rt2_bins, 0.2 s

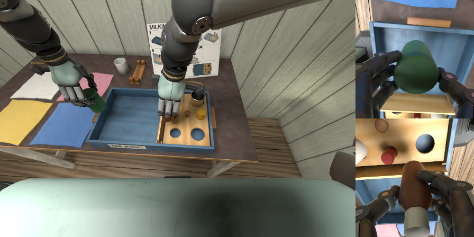R 394 35 1004, 1 17 -98, -100 5 0, 39, tips 0 -29 144, 23 14 146, 0 28 147, -23 19 147. L 437 327 1015, 0 0 -100, 100 -6 0, 53, tips 0 37 144, 23 -27 147, 0 -33 146, -23 -22 146. Base. Head 0 58. Camera 120 -1 1367, 53 0 -85, 0 -100 0

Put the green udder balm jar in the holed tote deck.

0 129 128 128 128 128 128 206 128 128 128 128 128 128 128 128 128 128 128 128 129 128 128 128 128 128 178 128 128 128 128 128 128 128 128 128 128 128 128 104 111 128 128 128
